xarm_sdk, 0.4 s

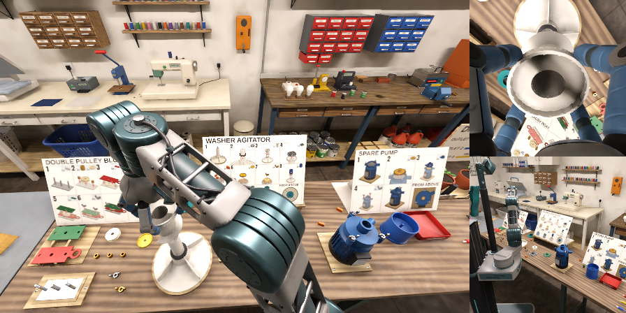R 56 558 341, 0 0 -100, -77 64 0, 84, tips 0 -50 157, 51 0 157, 0 53 157, -52 0 157. Base. Head 45 41. Camera 0 223 775, 53 53 -66, 70 -71 0
arm.set_servo_cartesian([56.3, 558.4, 341.4, -180.0, -0.2, -130.0])
arm.set_gripper_position(446)
arm.move_thumb(0.0, -50.5, 156.8)
arm.move_index(51.2, 0.0, 157.3)
arm.move_middle(0.0, 52.8, 157.4)
arm.move_ring(-52.0, 0.0, 157.5)
base.move(0.0, 0.0, 0.0)
head.move(44.8, 41.2)

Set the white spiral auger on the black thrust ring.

arm.set_servo_cartesian([56.0, 555.6, 323.8, -180.0, -0.1, -130.0])
arm.set_gripper_position(367)
arm.move_thumb(0.0, -34.2, 153.4)
arm.move_index(25.2, 2.0, 151.3)
arm.move_middle(0.0, 26.1, 150.8)
arm.move_ring(-26.0, 2.0, 151.5)
base.move(0.1, 0.0, 0.0)
